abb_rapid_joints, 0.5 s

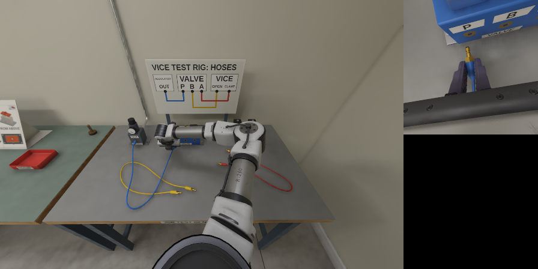R joints 30 98 -104 103 -116 67 -98, 822 169 53, 49 0 -87, 0 -100 0, 14. Torso joints 641. Base. Head 0 40. Camera 255 0 622, 76 0 -64, 0 -100 0
MoveAbsJ [30.1,97.7,-104.2,102.9,-115.9,67.3,-98.3], vmax, fine, tool0;
g_MoveTo 14.5;
Set_torso [640.6];
Set_base [0.0,0.0,0.0];
Set_head [-0.1,40.1];

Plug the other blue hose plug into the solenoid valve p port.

MoveAbsJ [30.7,98.0,-104.1,100.7,-114.6,65.9,-102.5], vmax, fine, tool0;
g_MoveTo 0.0;
Set_base [0.1,0.0,0.0];
